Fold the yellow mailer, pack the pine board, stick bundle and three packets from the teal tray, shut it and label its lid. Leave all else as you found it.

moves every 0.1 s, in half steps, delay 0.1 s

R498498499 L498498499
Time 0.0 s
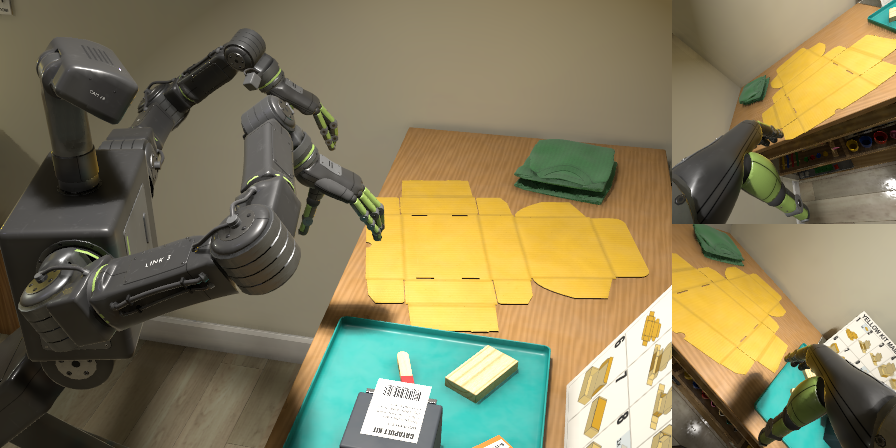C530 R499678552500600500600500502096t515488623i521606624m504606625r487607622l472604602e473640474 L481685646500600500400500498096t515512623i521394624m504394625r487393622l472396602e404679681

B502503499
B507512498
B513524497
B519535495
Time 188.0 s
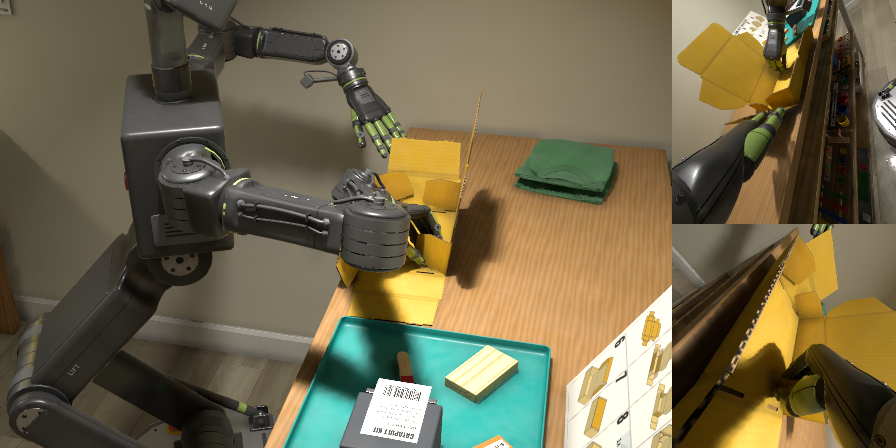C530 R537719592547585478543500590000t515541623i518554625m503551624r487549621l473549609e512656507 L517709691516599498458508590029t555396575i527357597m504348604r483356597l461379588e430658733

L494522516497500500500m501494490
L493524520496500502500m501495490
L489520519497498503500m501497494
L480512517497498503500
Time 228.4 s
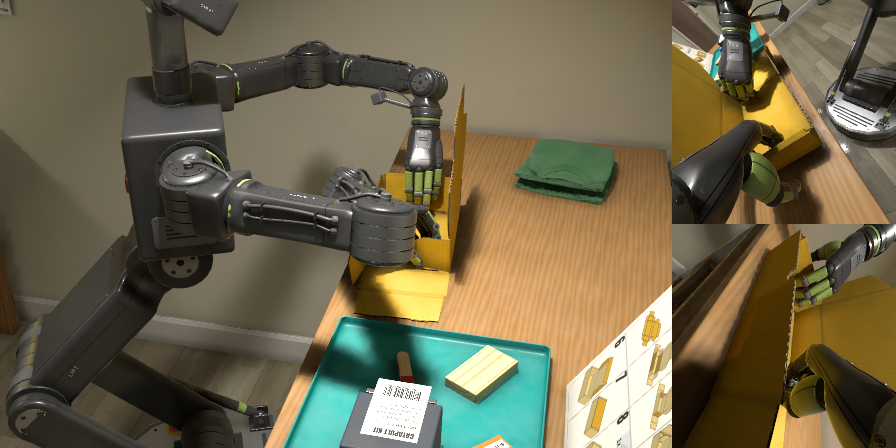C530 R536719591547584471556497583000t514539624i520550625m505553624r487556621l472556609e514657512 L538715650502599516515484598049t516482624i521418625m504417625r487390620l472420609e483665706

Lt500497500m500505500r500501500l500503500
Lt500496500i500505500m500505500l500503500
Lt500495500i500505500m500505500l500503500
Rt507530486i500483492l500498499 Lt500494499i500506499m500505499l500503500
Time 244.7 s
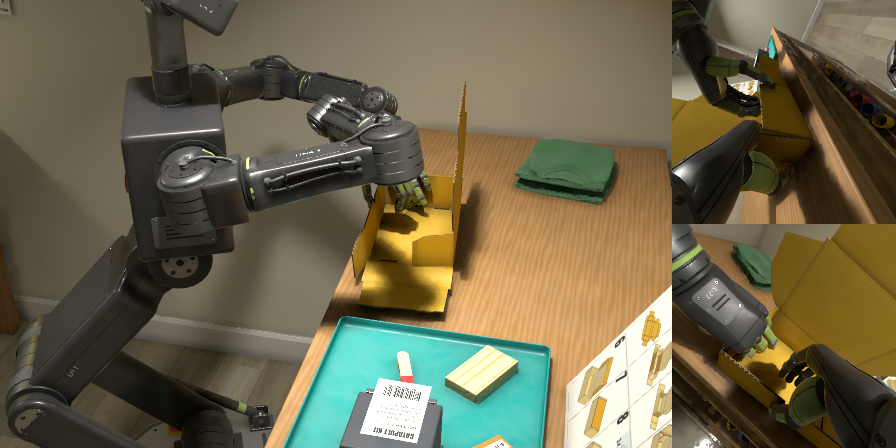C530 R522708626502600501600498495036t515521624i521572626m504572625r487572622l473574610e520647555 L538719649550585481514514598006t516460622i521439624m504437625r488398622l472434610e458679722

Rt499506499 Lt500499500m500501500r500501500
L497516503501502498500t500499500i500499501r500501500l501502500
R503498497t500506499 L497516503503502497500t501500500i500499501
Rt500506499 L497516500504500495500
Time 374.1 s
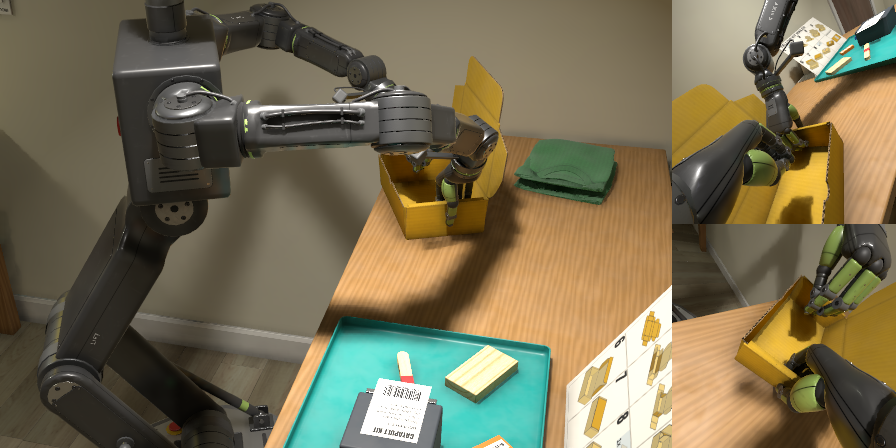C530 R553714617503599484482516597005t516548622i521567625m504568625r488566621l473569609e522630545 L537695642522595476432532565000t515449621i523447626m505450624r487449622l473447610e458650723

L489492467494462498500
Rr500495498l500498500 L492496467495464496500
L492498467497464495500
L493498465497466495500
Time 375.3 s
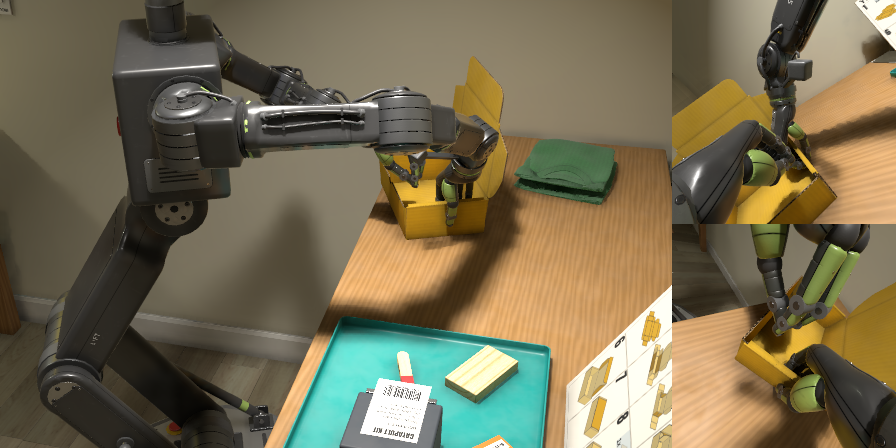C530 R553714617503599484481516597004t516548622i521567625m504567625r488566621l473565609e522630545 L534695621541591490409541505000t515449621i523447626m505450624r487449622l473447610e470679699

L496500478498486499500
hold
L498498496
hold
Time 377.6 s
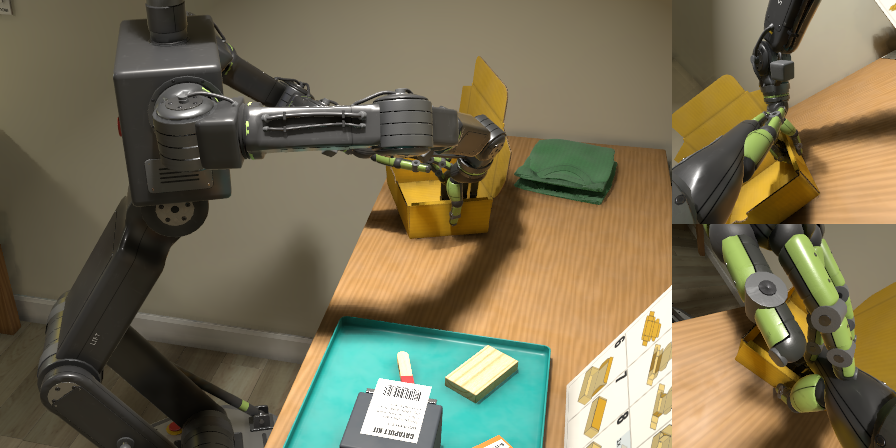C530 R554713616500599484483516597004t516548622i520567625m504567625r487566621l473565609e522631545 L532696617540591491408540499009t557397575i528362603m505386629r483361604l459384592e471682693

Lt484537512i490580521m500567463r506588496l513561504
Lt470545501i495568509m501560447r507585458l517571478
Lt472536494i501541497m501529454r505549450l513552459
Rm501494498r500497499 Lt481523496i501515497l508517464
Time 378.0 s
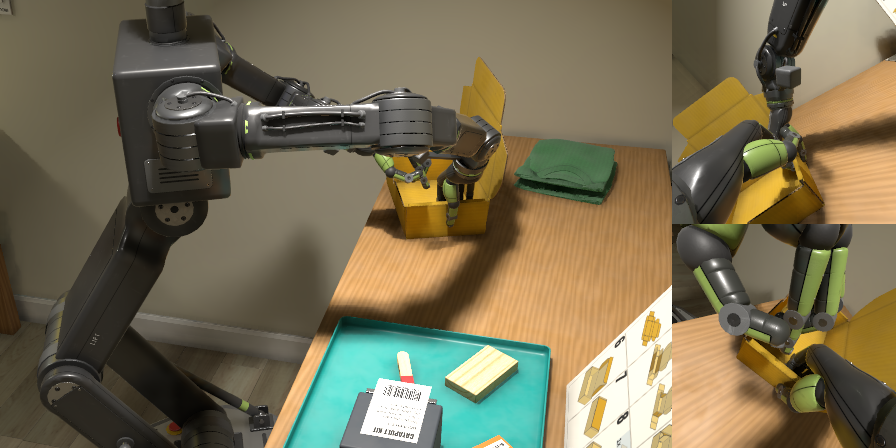C530 R553714616502599484482516597004t516547622i520567625m504567625r487565621l473565609e522630545 L533695618542590491409542499000t536439586i516442627m505455586r489457588l472455586e472682693

Lt491511499i500506498m501501494
Lt497503498i500504499r500500495l501500494
Rt501517492i500488497m500496499r501498500 L500500500t498502499
Rt501513494i500490498m500497499r501499500 L500502500t499500498
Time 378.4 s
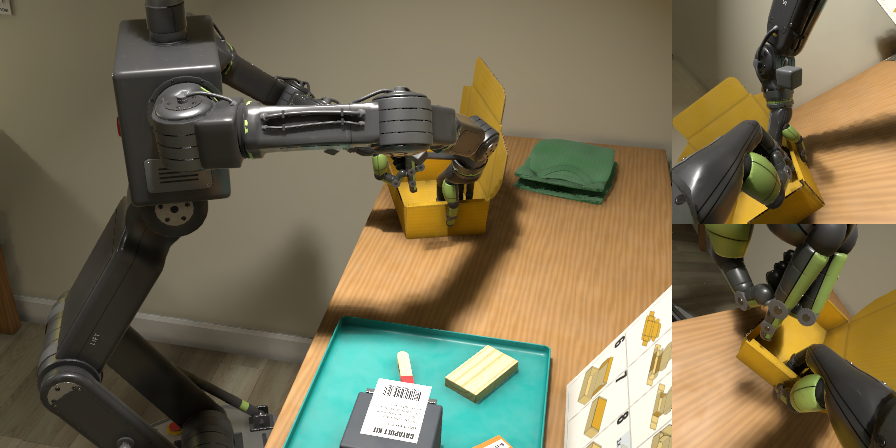C530 R553714616503599484482516597004t516547622i520567625m504567625r487565621l473565609e522630545 L534695618542590491409542499000t522456582i517452624m506457574r490460567l478462560e472682693

Rt500510496i500492498m500498499 L502504501
Rt500508496i500493498m500499499r500499500 L504504501
Rt500507497i500494498 L506506502
Rt500506498i500494499m500499500 L505510504
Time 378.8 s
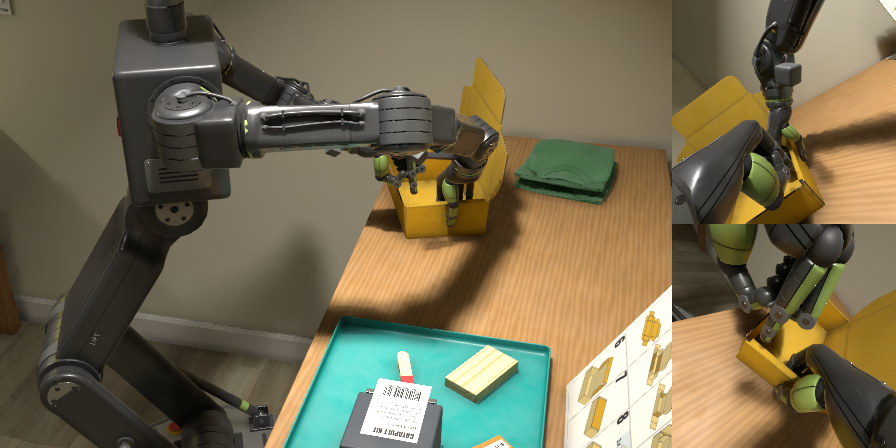C530 R553714616503599484482516597005t516547622i521567625m504567624r488565621l473565609e522630545 L535696618542590492409542499000t521456581i517452625m506457574r490460567l478462560e471682694

Rt500505498i500495499 L503514503
L503514500
Rm500499500 L503514500
Rt499505498i500496499 L501514498
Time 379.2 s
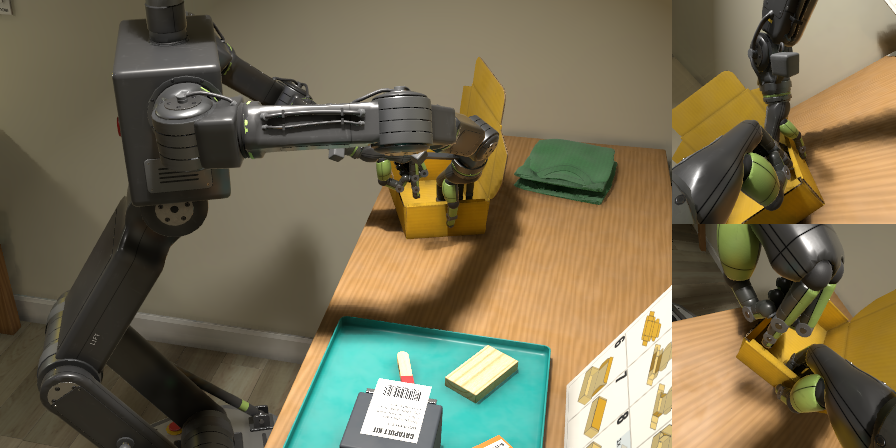C530 R553714617503599484482516597006t516546622i521567625m504567625r488565621l473565609e522630545 L536700619542590491409542499000t521456581i517452625m506457574r490460567l478462560e470683694

Rm501500500 L500514500
Rt499504498 L498514499
Rm500500499 L498514499
Rt500504499m499500500 L498516499
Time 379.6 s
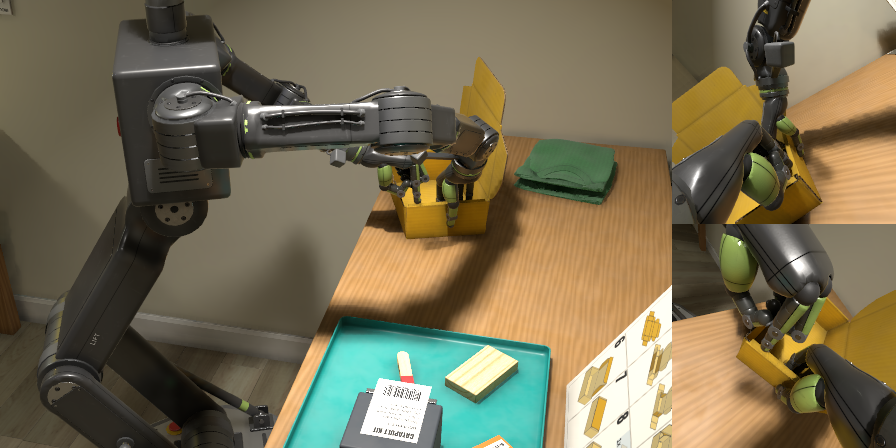C530 R553714616504599484482517597007t516546622i521568625m505568625r488565621l473565609e522630545 L536702619543590491410543499000t521456581i517452624m506457574r490460567l478462560e469684694

L499520502502500501500
L499524502
Rm500499499
L500524500
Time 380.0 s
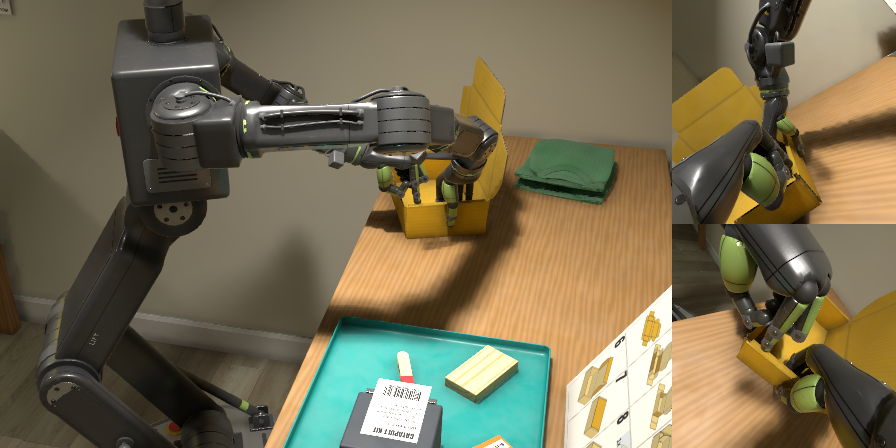C530 R553714616504599484482517597007t515546623i521568625m504568625r488565621l473565609e522630545 L536702619544589491410544499000t521456581i517452625m506457574r490460567l478462560e468684694

hold
Rm500499500
hold
hold
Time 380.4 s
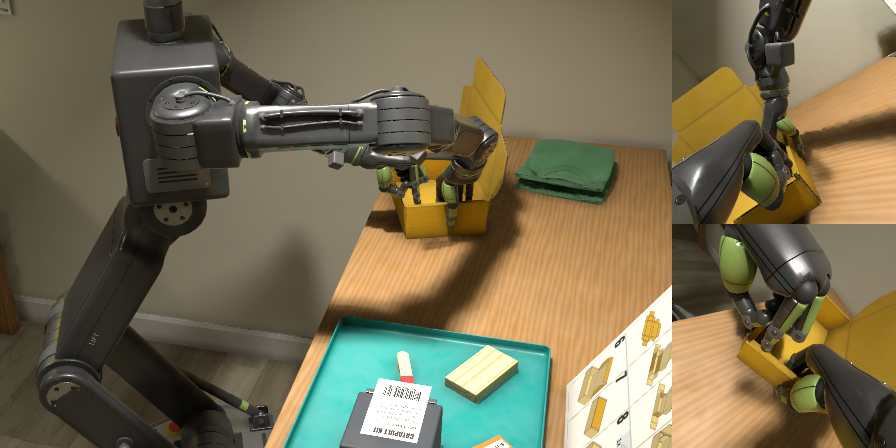C530 R553714616503599484482517597007t515546623i521568625m504568624r488565621l473565609e522630545 L536702619544589491410544499000t521456581i517452624m506457574r490460567l478462560e468684694

Rt501511496i500493499m500498500 L499510502i500499500e504494501
Rt502515493i500490498m500497500r500498499 L497490503e510488504
L497470503e514486502
Rt502515493i500489497m500496499l500499500 L495454503e516484500
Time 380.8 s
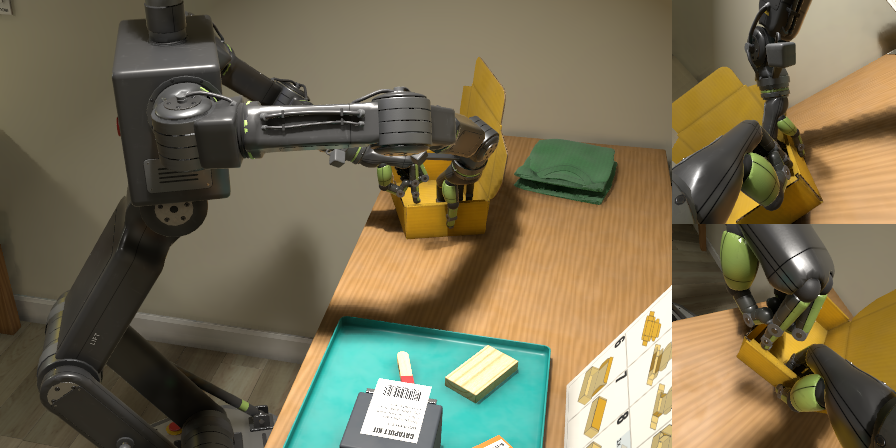C530 R553714616503599484482517597005t516547622i521567625m504567625r488565621l473565609e522630545 L536700619542590491409542499000t521456581i518454624m506457574r490460567l478462560e470682695

L492454503i500498501e513482503
L489460506502504501500
L483468520503508503500
L474472536503512503500
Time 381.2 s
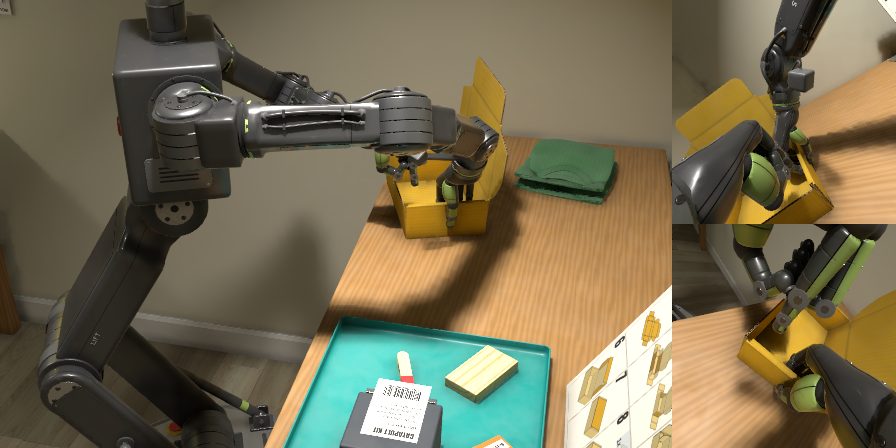C530 R553714616503599484482517597005t516547622i521567625m504567625r488565621l473564609e522630545 L533691623541591491409541503000t521456581i518452625m506457574r490460567l478462560e471678698

L463474555503514503500
L450480573502516504500
L448484585502518504500e410434602
L456484591503520505500e395414597
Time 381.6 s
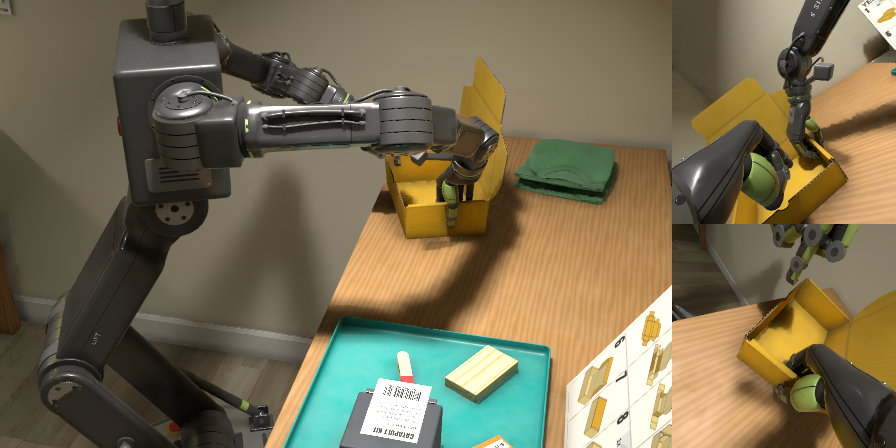C530 R553714616503599484482517597005t516547622i521567625m504567625r488565621l473564609e522630545 L524687637538592488409539514000t521456581i518452625m506457574r490460567l478462560e456668717

R497500492 L464482591503520505500e391406580
R495500485 L474482588505522507500
R492500475500502500500 L482482585506522505500
R494500471 L486480580506520505500
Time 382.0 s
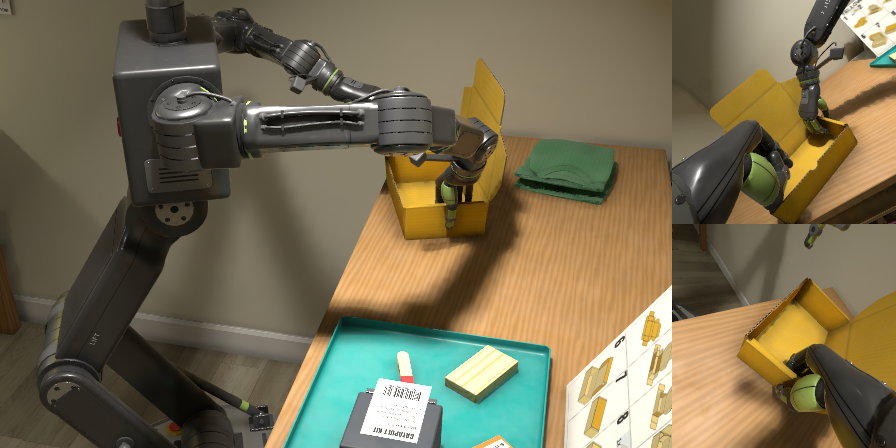C530 R552714613503599484482517597005t516547622i521567625m504567625r488565621l473564609e522629542 L518683660531594486411534532000t521456581i518452625m506457574r490460567l478462560e433648731

R495500466498502499500 L489482577505518507500
R493500462498502499500 L491482574503518505500
R493498457500504500500 L495484567503518503500
R494498452 L496488560505516504500
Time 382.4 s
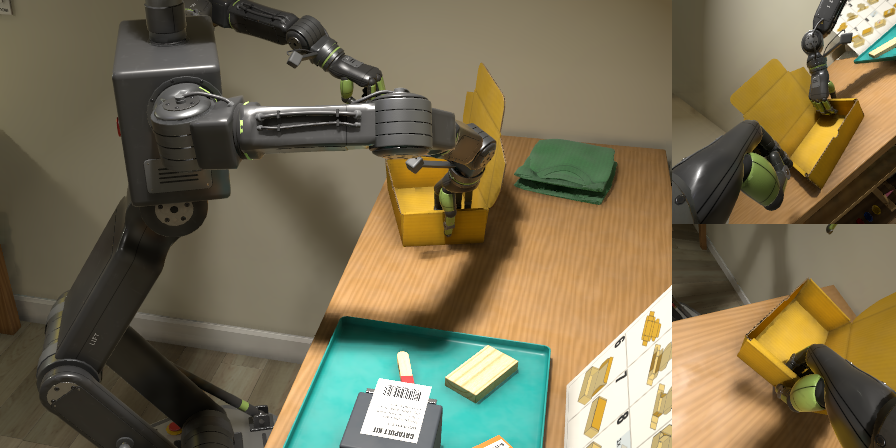C530 R551714606503599483484517597005t516547622i521567625m504567625r488565621l473564609e521627535 L516680674526595485415530543000t521456581i518452625m506457574r490460567l478462560e419636733

R493498449500504500500 L497490553505514504500
R491496450 L495492546503512503500
R491496450499504502500 L496492541503510503500
R491496450t501516492m501497499 L496494539502510504500
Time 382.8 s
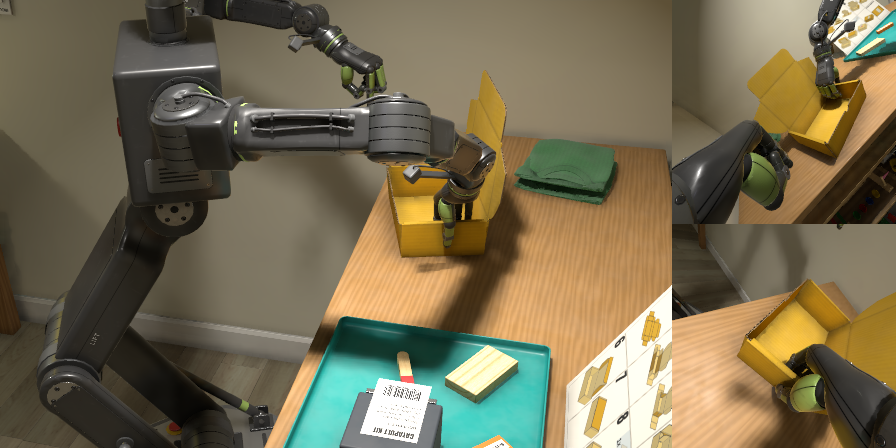C530 R549714594502599483487517598005t516547622i521567625m504567625r488565621l473564609e519625526 L516678687523596485419527552000t521456581i518452625m506457574r490460567l478462560e415634733

R491496452498502499500 L496494526
R491498458498502499500 L498496509
R492498464500504500500
R495498469
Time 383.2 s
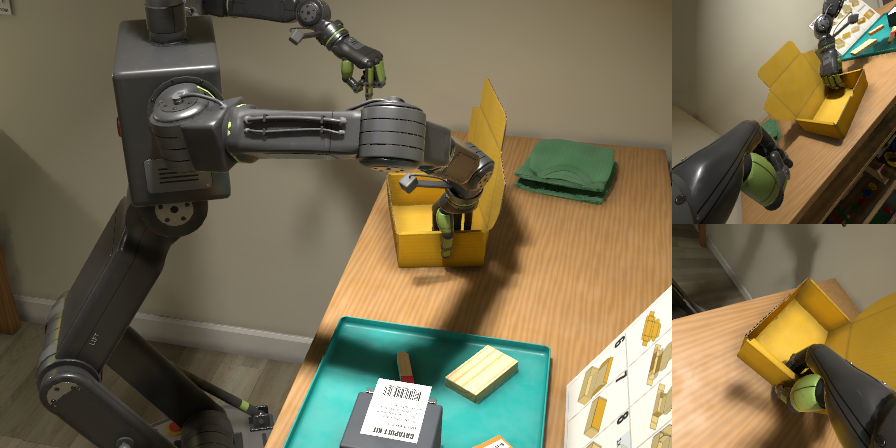C530 R547714586502599483489517598005t516547622i521567625m504567625r488565621l473564609e516624518 L515678689521597485420526553000t521456581i518452625m506457574r490460567l478462560e415633732

R495498475
R496498478500502500500
R497498485e495506485
hold
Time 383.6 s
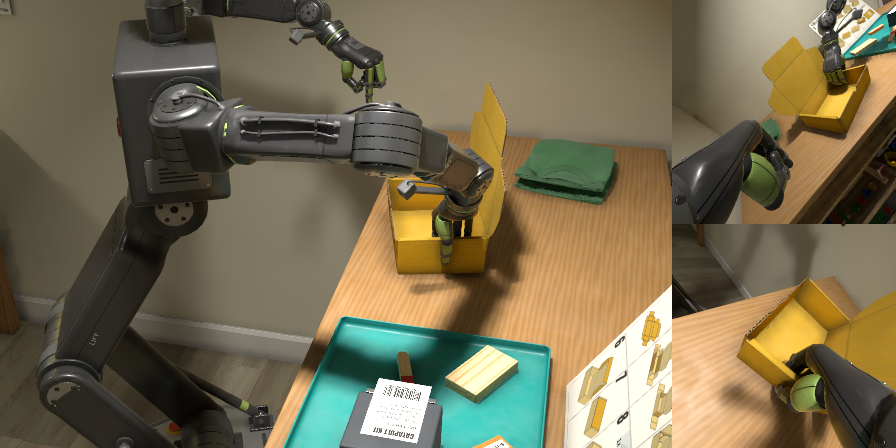C530 R547714582502599483490517598005t516547622i521567625m504567625r488565621l473564609e515624514 L515678689521597485420526553000t521456581i518452625m506457574r490460567l478462560e415633732

hold
hold
R497498497
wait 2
L497496497
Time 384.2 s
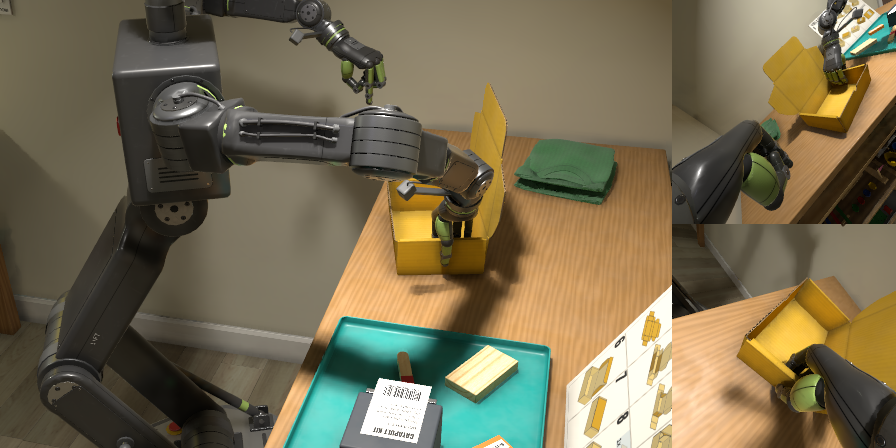C530 R547714582502599483490517598005t516547622i521567625m504567625r488565621l473564609e515624513 L515678689521597485420526553000t521456581i518452625m506457574r490460567l478462560e415633732

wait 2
R498498499t500515493m500498500
R498498506t500508497i500495499m500499500r500499500
R498498511t500499500i500501500m500501500r500501500
R498498509t500498500i500503500m500502500r500503500l500503500
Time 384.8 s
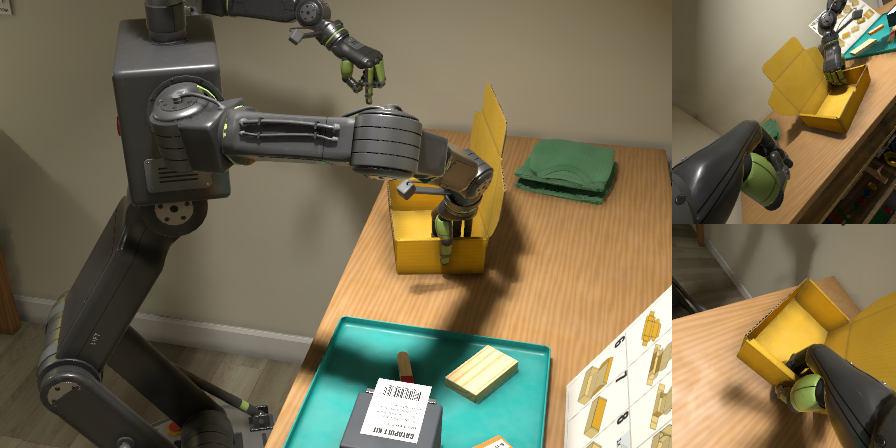C530 R547714583502599483490517598007t516546623i521568625m504567625r488565621l473564609e515624515 L515678689521597485420526553000t521456581i518452625m506457574r490460567l478462560e415633732

Rt500496500i500504500m500504500r500505500l500505500
Rt499479501i500512500m500511500r500511500l500511500
Rt499474501r500509500l500510500
Rt499480501i500505500m500505500r500504500
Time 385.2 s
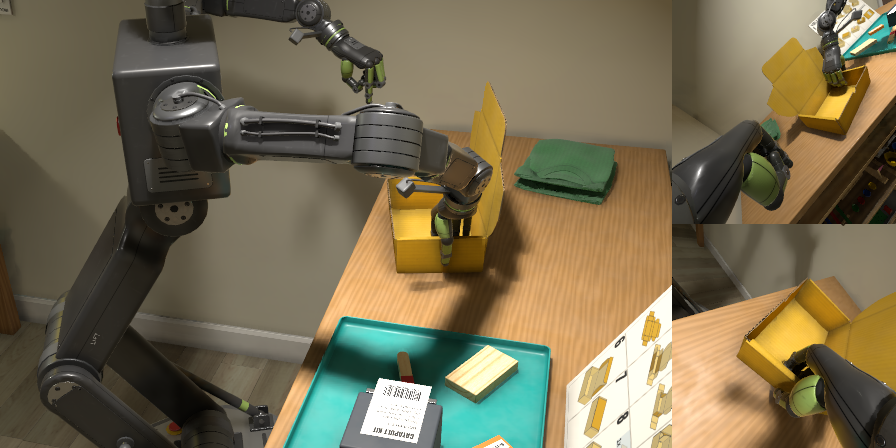C530 R547714584502599483490517598039t515525624i521580625m504578625r488576621l473575609e515624515 L515678689521597485420526553000t521456581i518452625m506457574r490460567l478462560e415633732

Ri500496500m500498500
hold
hold
hold
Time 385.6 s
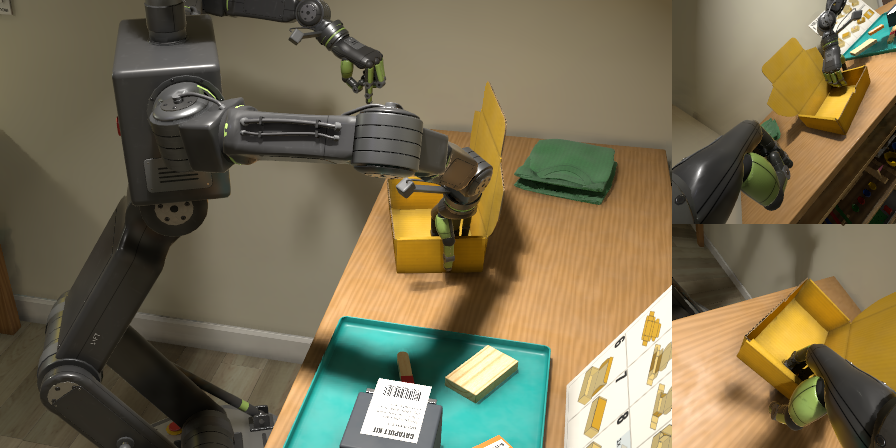C530 R547714584502599483490517598040t515520624i521575625m504575625r488575621l473576609e515624515 L515678689521597485420526553000t521456581i518452625m506457574r490460567l478462560e415633732

hold
hold
R498498496
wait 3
R497484497
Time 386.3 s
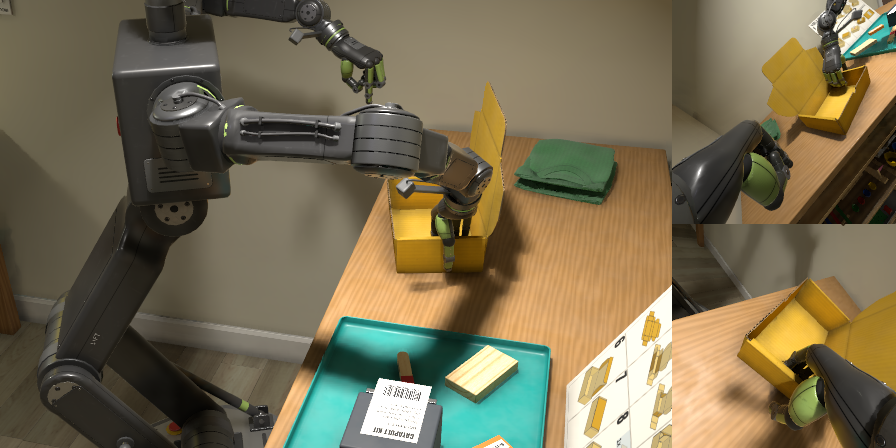C530 R547714584502599483490517598040t515520624i521575625m504575625r488575621l473576609e515624515 L515678689521597485420526553000t521456581i518452625m506457574r490460567l478462560e415633732

R498468499
R498460499 L497498497
R497456500
R497448500
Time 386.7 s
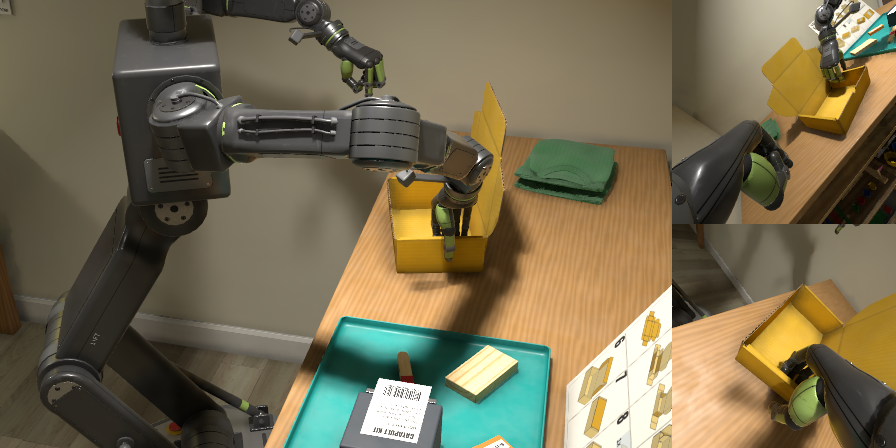C530 R547705584502599483490517598040t515520624i521575625m504575625r488575621l473576609e514619513 L515678689521597485420526553000t521456581i518452625m506457574r490460567l478462560e415633732

R499442502t500499500r500501501l500501500
R498444499502502501500
R497450495504504501500t500496500i500504500m500504500r500504500l500504500
R495462488516508500500
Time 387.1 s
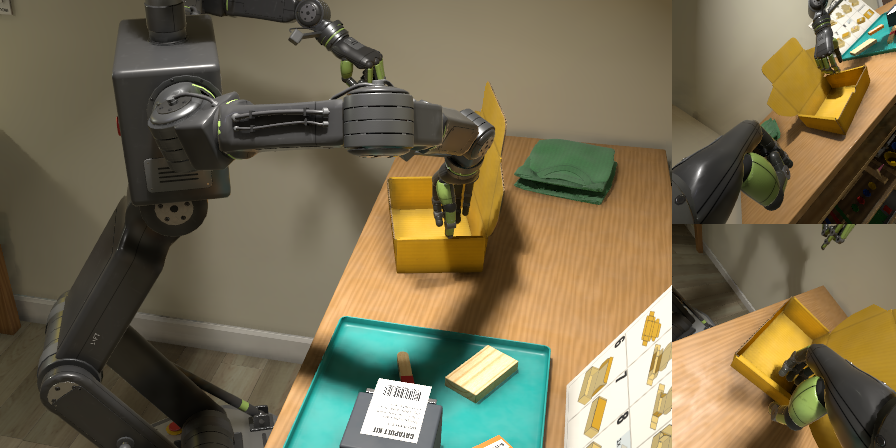C530 R546693584502599486492514599044t515518624i521576625m504577625r488577622l473579609e511614511 L515678689521597485420526553000t521456581i518452625m506457574r490460567l478462560e415633732

R494476476524514500500t500494500i500506500m500506500r500505500l500506500
R489486461528518501500t500495500r500504500
R485488453530520502500t500494500i500505500m500505500r500505500l500505500
R486492449530520502500t500495500i500505500m500505500r500505500l500505500
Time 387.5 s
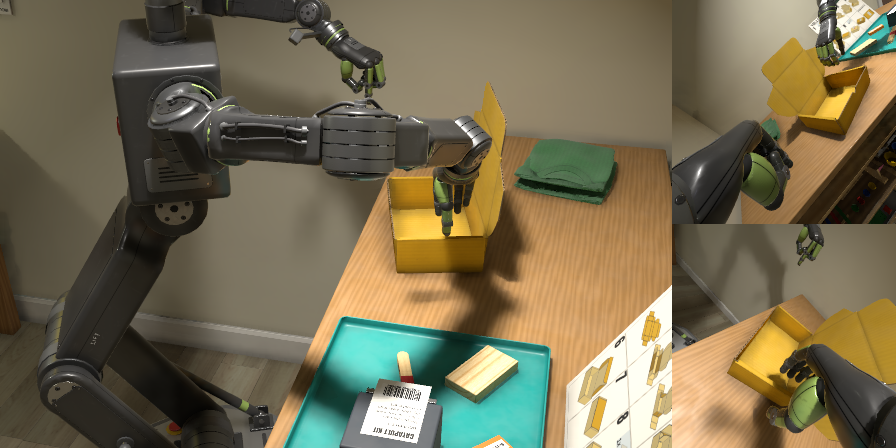C530 R544690576501600508507492599056t515511624i521582625m504582625r488583622l473585609e502619495 L515678689521597485420526553000t521456581i518452625m506457574r490460567l478462560e415633732

R486498449530520502500t500495500i500505500m500505500r500505500
R488500450528518501500t500495500i500505500m500505500r500506500l500502500
R489500451528518501500t500495500i500504500m500504500l501501500
R489500451526516501500t500495500i500505500m500505500r500505500l500504499
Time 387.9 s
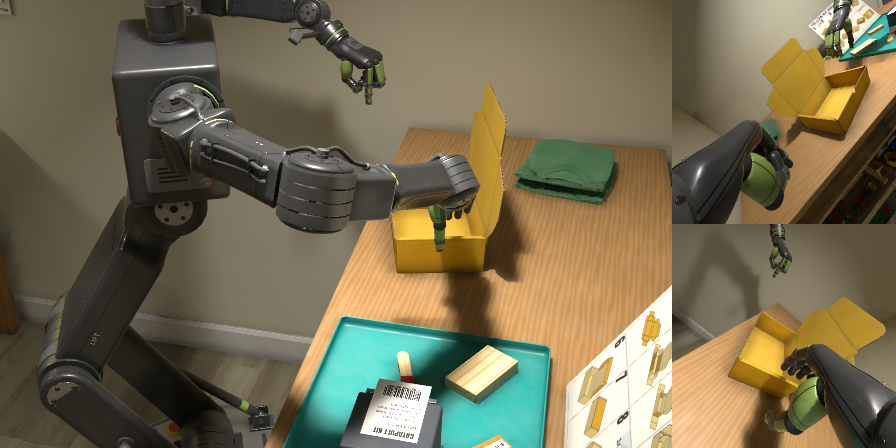C530 R542690567502596527519473594067t515506624i521588625m504588625r488589622l473589609e488628481 L515678689521597485420526553000t521456581i518452625m506457574r490460567l478462560e415633732

R492500451523514501500t500495500i500505500m500505500r500504500l500505498
R492500454521514500500t500495500i500505500m500505500r500504500l499505498
R494502455518514500500t500495500i500504500m500504500r500505500l500505498
R494502461517510502500i500503500m500503500
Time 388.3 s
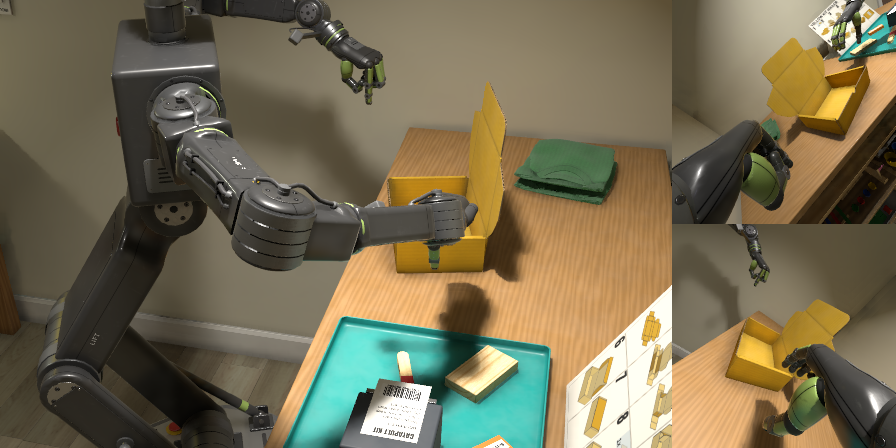C530 R541690558506591542529458586078t515500624i521594625m504594625r487594622l473593608e477633474 L515678689521597485420526553000t521456581i518452625m506457574r490460567l478462560e415633732

R495502466514508502500t500497500i500503500m500503500r500504500l499505498
R496502468513508500500r500502500
R494502471513508500500
R494500482
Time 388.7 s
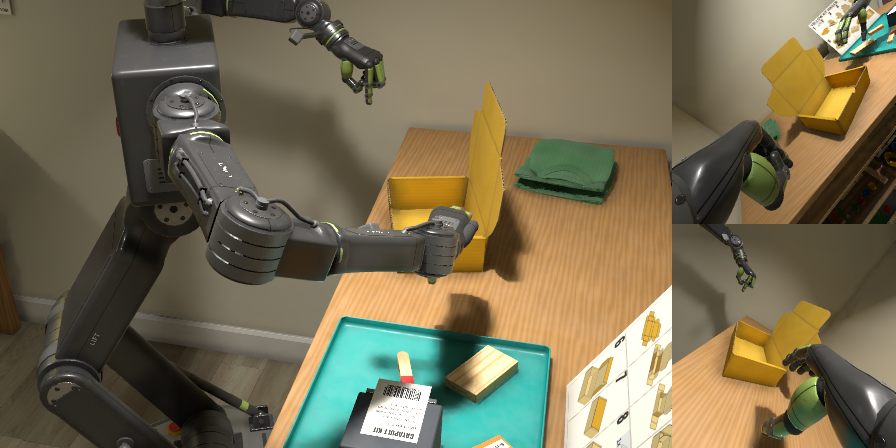C530 R540691550509585551535449579084t515497624i521597625m504596625r487597622l472597606e470635471 L515678689521597485420526553000t521456581i518452625m506457574r490460567l478462560e415633732

hold
hold
hold
hold
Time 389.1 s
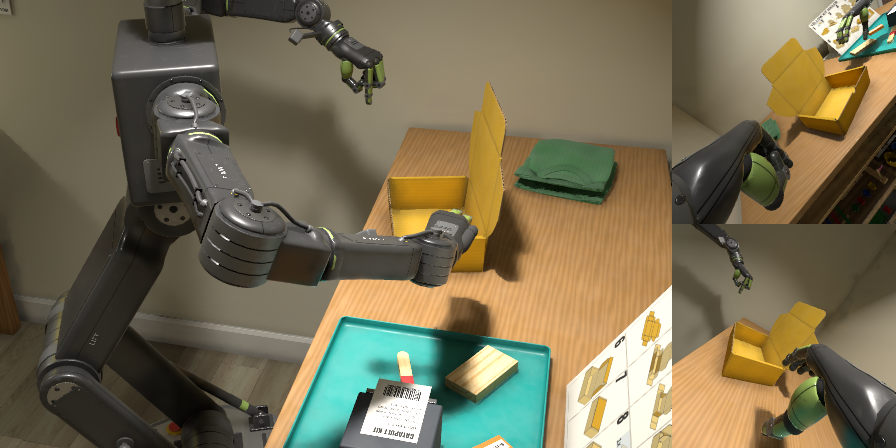C530 R540691550509585551535449579084t515497624i521597625m504596625r487597622l472597606e470635471 L515678689521597485420526553000t521456581i518452625m506457574r490460567l478462560e415633732

hold
R497498503
hold
hold
hold
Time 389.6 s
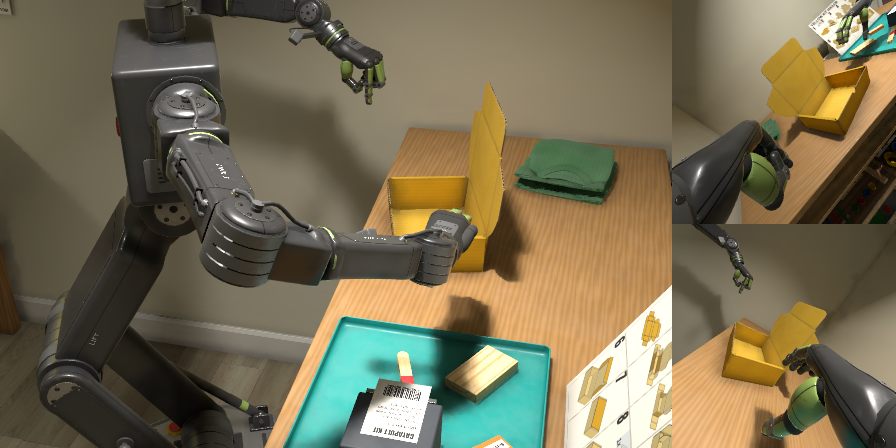C530 R540691551509585551535449579084t515497624i521597625m504596625r487597622l472597606e470635471 L515678689521597485420526553000t521456581i518452625m506457574r490460567l478462560e415633732

hold
R503496500500504500500
R510494501503512500500
R516492503504520501500
R523492501504526501500
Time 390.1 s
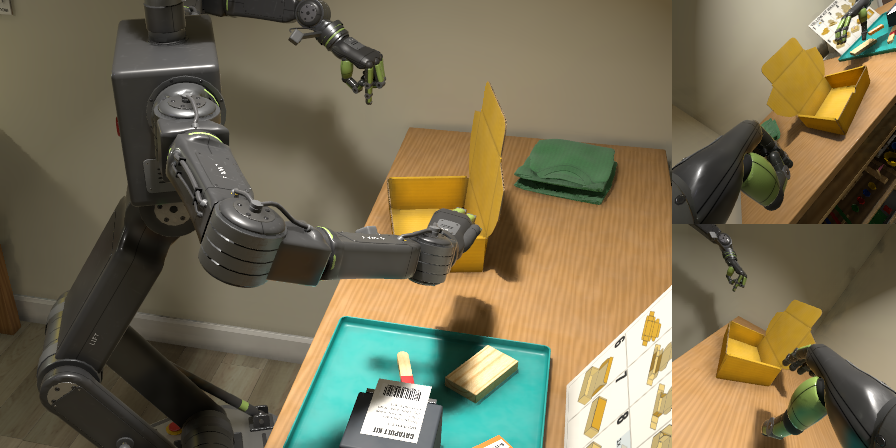C530 R542690551513585552542448575084t515497624i521597625m504596625r487597622l472597606e469635471 L515678689521597485420526553000t521456581i518452625m506457574r490460567l478462560e415633732

R527490497506534502500
R531490492507540504500
R531490485507546504500
R531492476505550507500
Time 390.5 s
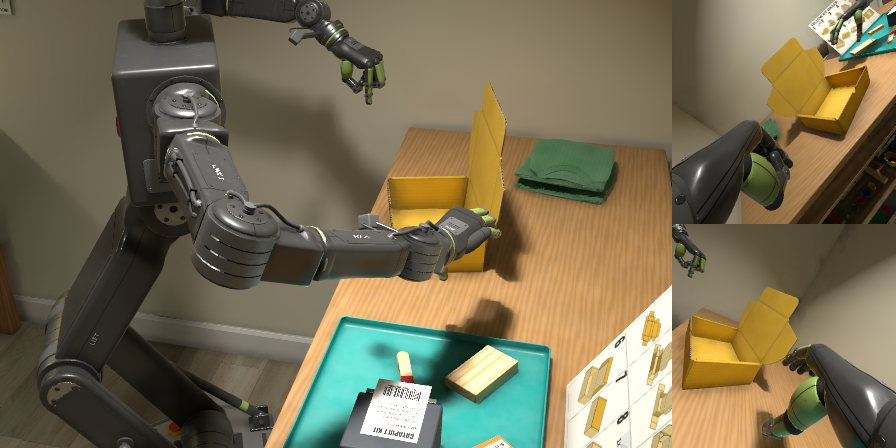C530 R550688549526583550563446556084t515497624i521597625m504596625r487597622l472597606e467635470 L515678689521597485420526553000t521456581i518452625m506457574r490460567l478462560e415633732

R526496470505552510500
R523498461505552510500
R514504454502554513500
R505504449501554514500
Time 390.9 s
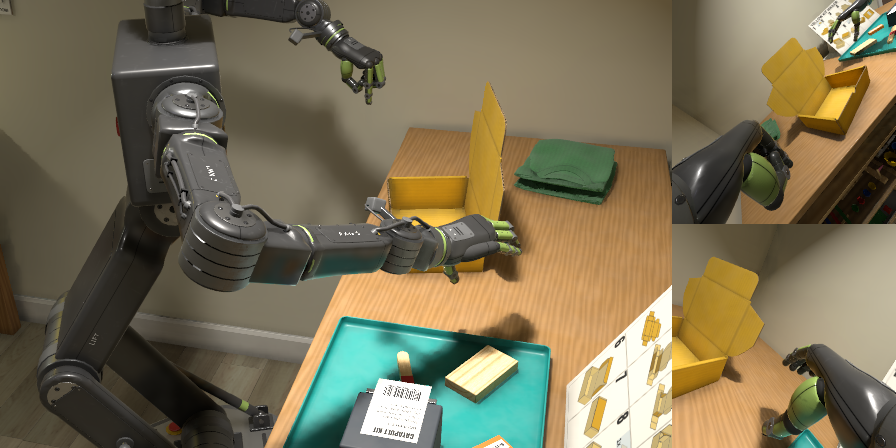C530 R556689540537584540584452524084t515497624i521597625m504596625r487597622l472597606e463635469 L515678689521597485420526553000t521456581i518452625m506457574r490460567l478462560e415633732

R495508448498550514500
R486510449497546513500
R481512452495542515500
R480510456495536515500
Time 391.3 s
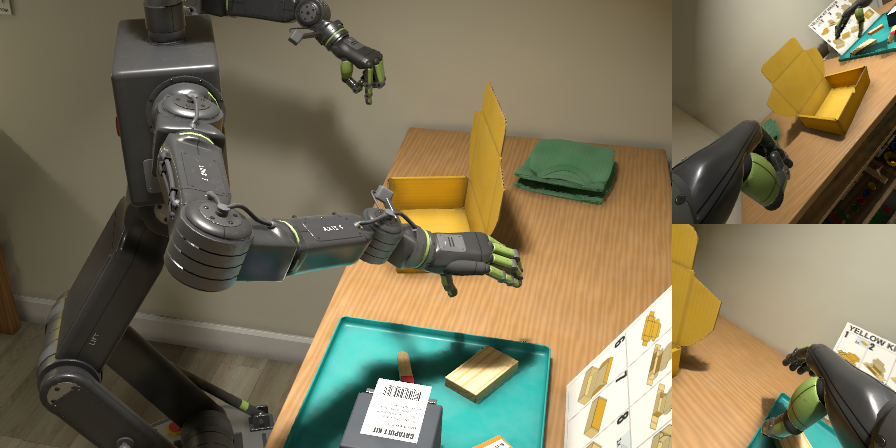C530 R553692527538589523592463489084t515497624i521597625m504596625r487597622l472597606e460634468 L515678689521597485420526553000t521456581i518452625m506457574r490460567l478462560e415633732

R479508463495530512500
R481506470495522509500
R486504480495516506500
R491500489497508503500
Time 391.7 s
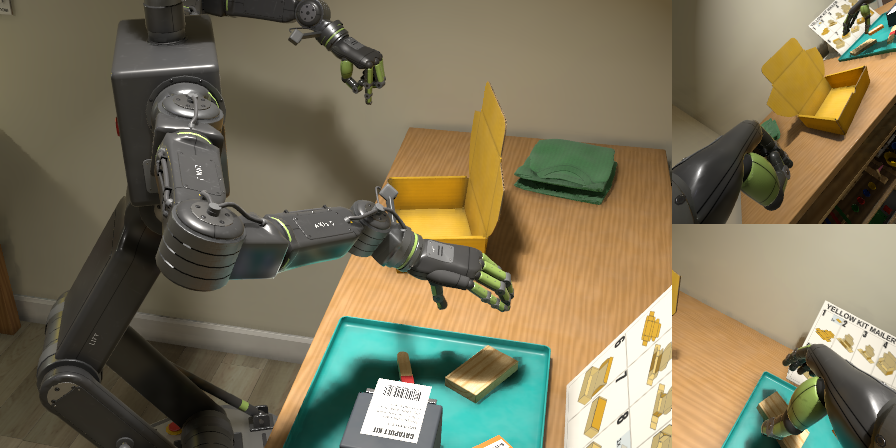C530 R549693521536592515592468476084t515497624i521597625m504596625r487597622l472597606e458634468 L515678689521597485420526553000t521456581i518452625m506457574r490460567l478462560e415633732

hold
hold
hold
R501500496500506503500
R504500490499512507500
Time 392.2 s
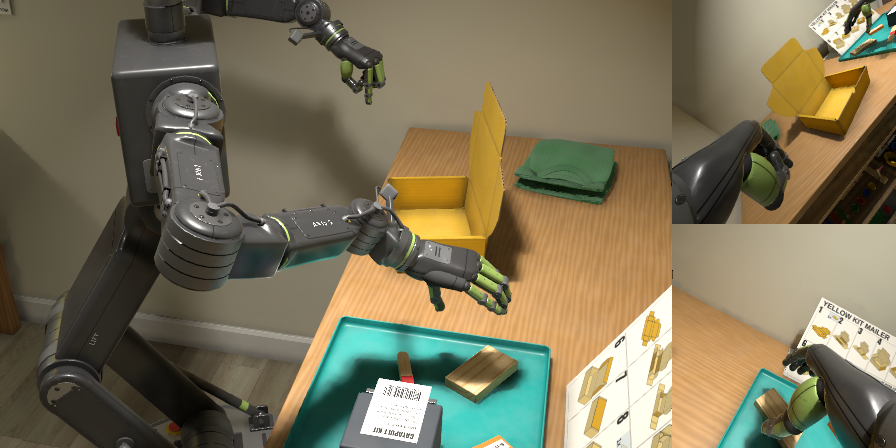C530 R549693521535592514592469475084t515497624i521597625m504596625r487597622l472597606e458634468 L515678689521597485420526553000t521456581i518452625m506457574r490460567l478462560e415633732

R506500490498514511500
R508502488498518514500
R510504485498522514500
R510508482498524517500
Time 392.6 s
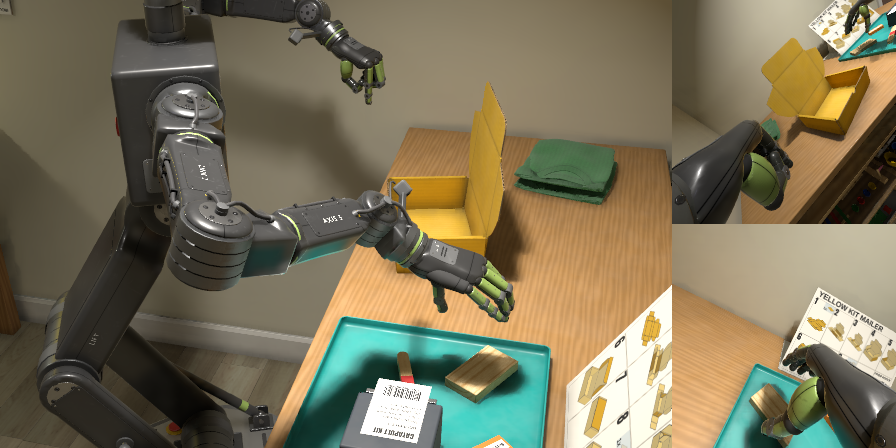C530 R550694518528595509590477463084t515497624i521597625m504596625r487597622l472597606e463635469 L515678689521597485420526553000t521456581i518452625m506457574r490460567l478462560e415633732

R511510481499526520500
R511512481497528521500
R509516484496528520500
R507518485497526519500
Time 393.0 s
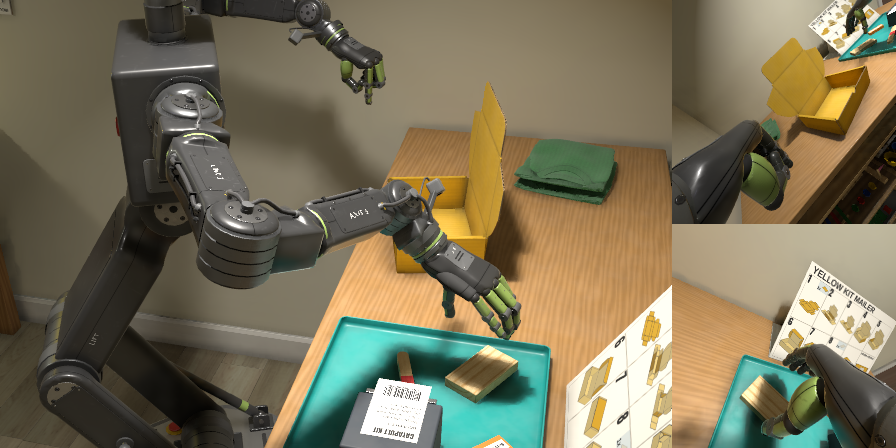C530 R553697513515599504583490446084t515497624i521597625m504596625r487597622l472597606e473636472 L515678689521597485420526553000t521456581i518452625m506457574r490460567l478462560e415633732

R506520487497522516500
R505520488497518513500
R501518490498516511500
R499516492499514510500
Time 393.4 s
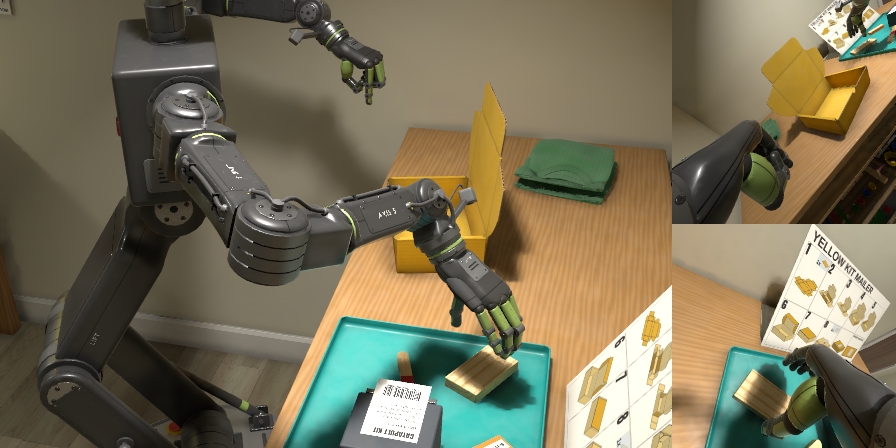C530 R554702511503600500574498433084t515497624i521597625m504596625r487597622l472597606e479638475 L515678689521597485420526553000t521456581i518452625m506457574r490460567l478462560e415633732

hold
R498500499
hold
hold
hold
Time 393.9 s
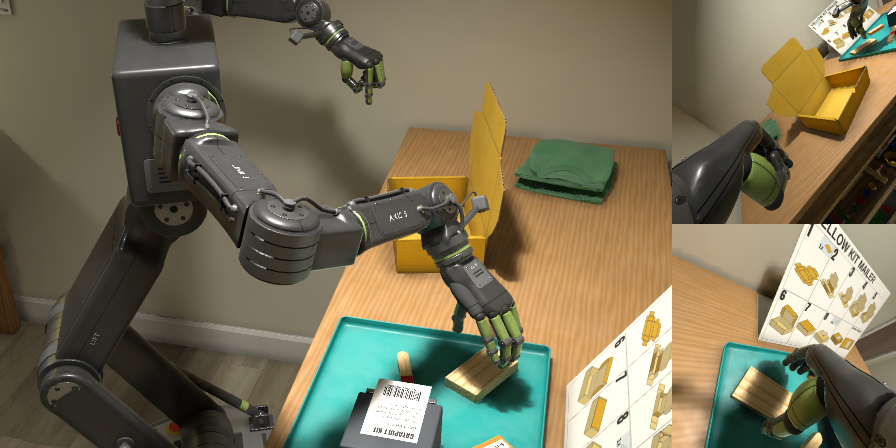C530 R554704510500600500571500430084t515497624i521597625m504596625r487597622l472597606e481638476 L515678689521597485420526553000t521456581i518452625m506457574r490460567l478462560e415633732

hold
R500498497
hold
R498498499
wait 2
R497508500t500501500i500499500m500499500r500499500l500499500
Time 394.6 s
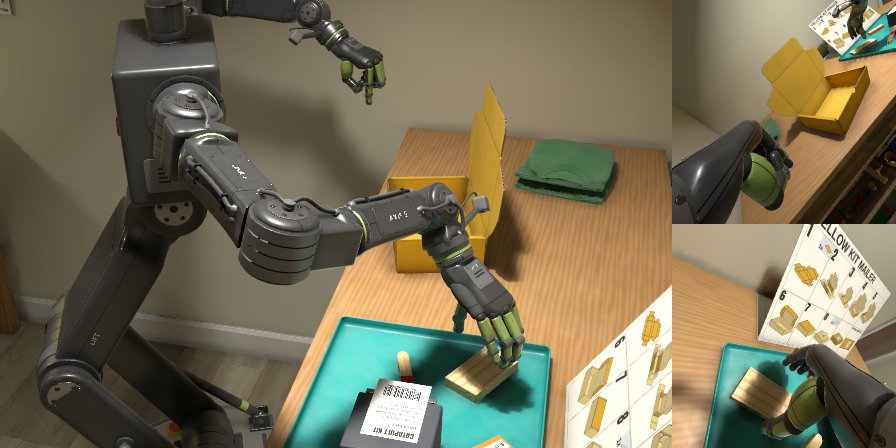C530 R554704510500600500571500430084t515497624i521597625m504596625r487597622l472597606e481638476 L515678689521597485420526553000t521456581i518452625m506457574r490460567l478462560e415633732

R496518502r500497500l500498501
R497528503t501507501i500497500m500498500
R499536504t500504500i500496500m500496500r500496500l500497501
R497540503t500506500m500498500
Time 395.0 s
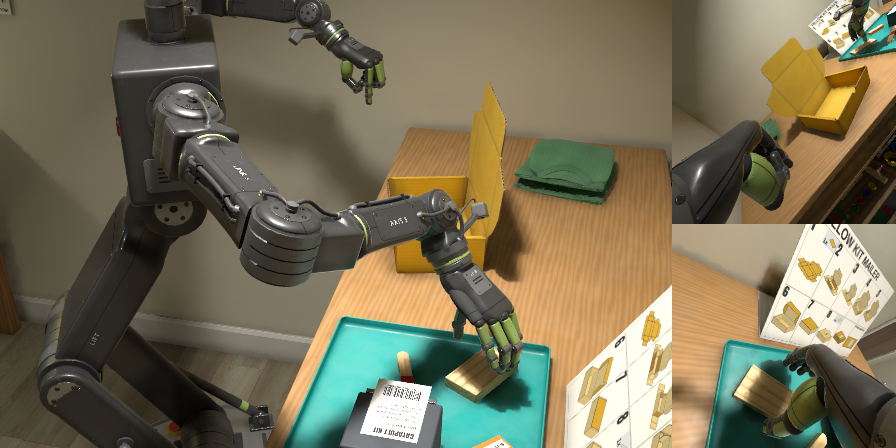C530 R554709510500600500571500430079t515501625i521594625m504595625r487595622l472596607e482640477 L515678689521597485420526553000t521456581i518452625m506457574r490460567l478462560e415633732

R496538499t500501500i500498500m500497500
R496530499t500504500i500497500r500499500e509502505
R496522499t500499500i500499500l501498501e509498505
R497510500e503504503
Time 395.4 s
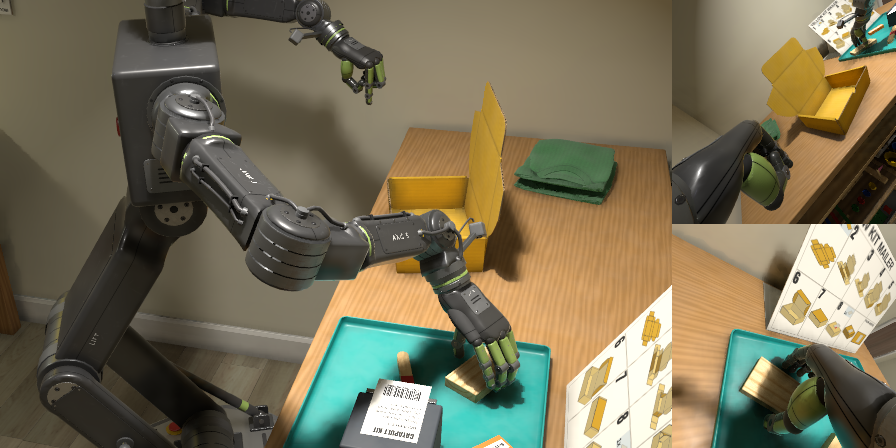C530 R554718510500600500571500430071t515505625i521590625m504592625r488592622l472593608e484641478 L515678689521597485420526553000t521456581i518452625m506457574r490460567l478462560e415634732

L498496499501502498500
Rl500501500
Rt500505500i500494500m500494500r500494500l500494501 L498498499500500500500
Rt500511500i500488500m500488500r500488500l500493501
